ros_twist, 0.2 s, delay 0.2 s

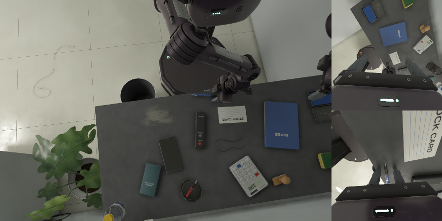R 394 -45 14, -6 -24 -97, 97 -23 0, 34. L 487 197 366, 4 6 -100, 84 -54 0, 110. Camera 683 -318 1082, -23 4 -97, 14 99 0

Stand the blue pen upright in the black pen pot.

right_twist: {linear: {x: -0.002, y: -0.001, z: 0.001}, angular: {x: 0.00, y: 0.00, z: 0.00}}
right_gripper: {position: 0.000}
left_twist: {linear: {x: 0.000, y: 0.000, z: 0.000}, angular: {x: 0.00, y: 0.00, z: 0.00}}
left_gripper: {position: 0.110}
